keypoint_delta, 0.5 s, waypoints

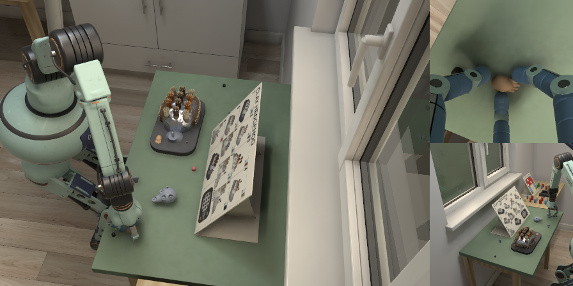R -233 1196 625, 0 100 0, 100 0 2, 28, tips 0 -22 147, 19 11 146, -19 11 146. Base. Camera 1210, 2 78 63, 100 -2 0

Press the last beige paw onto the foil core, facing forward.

R500500500526501501474500500t500508500i493496500m506496500 B500500500
